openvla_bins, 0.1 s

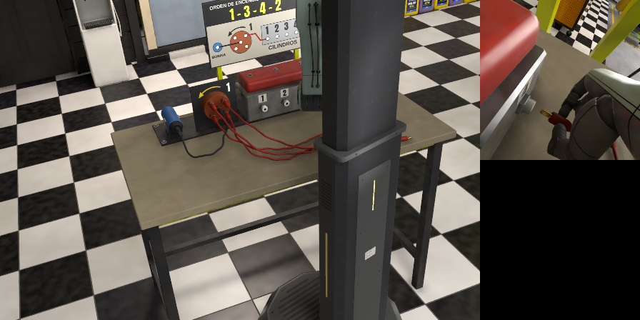R 384 -241 2160, -9 77 64, 96 -11 27, 3, tips 23 41 128, 25 71 130, 8 54 76, -14 51 68. Base. Camera 1074, -9 -83 -55

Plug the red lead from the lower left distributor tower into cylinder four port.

127 127 131 128 128 128 1 128 128 128 128 128 128 128 128 128 128 128 128 128 128 128
